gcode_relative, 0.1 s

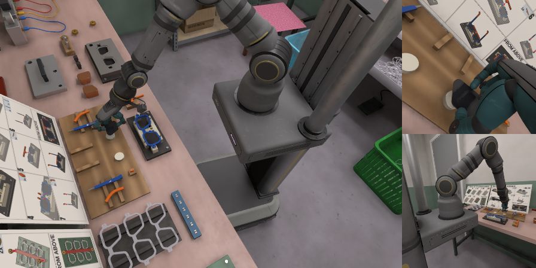R 535 -61 851, 0 2 -100, 99 16 0, 21, tips 13 15 91, 14 62 91, 5 36 55. Base. Camera 461 498 1580, -23 -52 -82, -95 29 9

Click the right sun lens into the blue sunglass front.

G91 G1 X-20.0 Y-2.8 Z2.7 A0.9 B0.3 C-0.1 S6.7
